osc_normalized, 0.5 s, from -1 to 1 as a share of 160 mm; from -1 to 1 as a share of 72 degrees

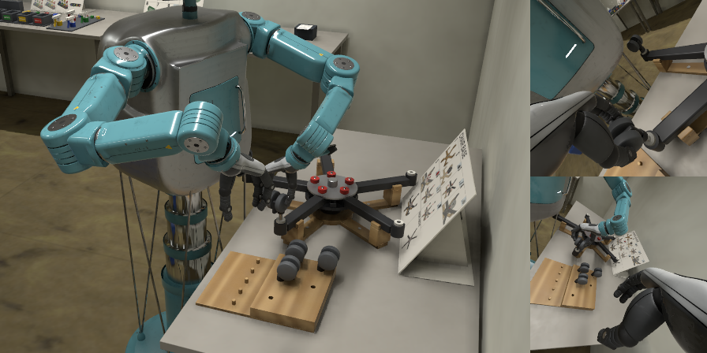R 467 -348 365, 0 0 -100, 26 97 0, 57, tips 15 11 124, 23 83 125, 7 83 125. L 314 12 173, 2 -7 -100, 100 -3 2, 42, tips 15 -19 124, 24 -75 125, 6 -75 125. Base. Camera 1053 -1147 941, -50 74 -46, 82 57 2

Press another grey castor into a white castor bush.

[0.000, 0.000, 0.000, 0.000, 0.000, 0.000, -0.19, 0.000, 0.000, 0.000, 0.000, 0.000, 0.000, 0.000, 0.000, 0.000, 0.000, 0.003, -0.061, 0.000, 0.000, 0.000, 0.45, 0.000, 0.000, 0.000, 0.000, 0.000, 0.000, 0.000, 0.000, 0.000, 0.000, 0.000, 0.000]
